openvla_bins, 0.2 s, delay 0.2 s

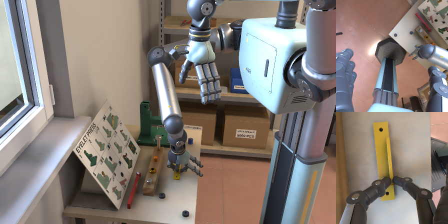R 52 254 1489, 6 67 74, 99 2 -11, 0, tips 0 -10 144, 23 94 136, 0 7 146, -23 94 136. L 83 -72 1001, -2 88 47, -50 -41 76, 126, tips 0 76 145, 23 -74 147, 0 -74 147, -23 -74 147. Base. Camera 944, 1 -88 -47

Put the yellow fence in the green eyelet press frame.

128 118 122 128 128 128 0 128 128 128 128 125 130 128 128 128 128 125 130 128 128 128 128 128 128 255 128 128 128 128 128 128 128 128 128 128 128 128 128 128 128
